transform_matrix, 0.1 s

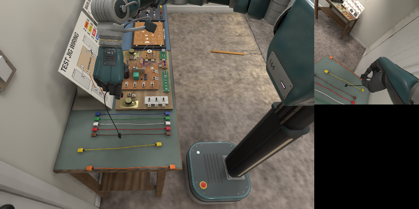R 556 15 1108, 8 0 -100, 1 100 0, 2, tips 15 36 124, 16 61 125, 7 45 63, -10 42 56, -22 42 51. Base. Camera 455 369 1550, -3 -57 -82, -100 3 1
matrix: -0.997 0.007 0.077 0.556 0.007 1.000 0.001 0.015 -0.077 0.002 -0.997 1.108; gripper: 0.002; thumb: 0.015 0.036 0.124; index: 0.016 0.061 0.125; middle: 0.007 0.045 0.063; ring: -0.010 0.042 0.056; little: -0.022 0.042 0.051
base: 0.000 0.000 0.000

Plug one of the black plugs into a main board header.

matrix: -0.992 0.007 0.126 0.553 0.007 1.000 0.002 -0.004 -0.126 0.003 -0.992 1.124; gripper: 0.000; thumb: 0.018 0.059 0.114; index: 0.020 0.037 0.115; ring: -0.010 0.042 0.057
